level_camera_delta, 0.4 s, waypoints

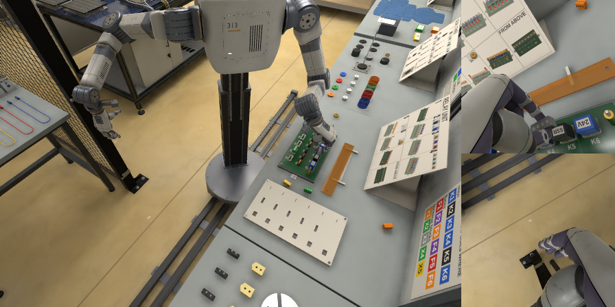R -541 808 843, 13 71 69, -12 71 -70, 96, tips 15 -12 123, 21 106 124, 4 106 125, -13 107 122, -28 104 102. L 361 805 671, -1 100 -1, -94 -1 35, 3, tips 15 -33 125, 16 -57 126, 6 -45 63, -10 -42 56, -22 -42 51. Base. Camera 910, -1 78 63, 100 2 0

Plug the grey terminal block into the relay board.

R500500500t500500500 L452528591500517501498t503485495i503515494m500500500r500499500l500500500 B500500500
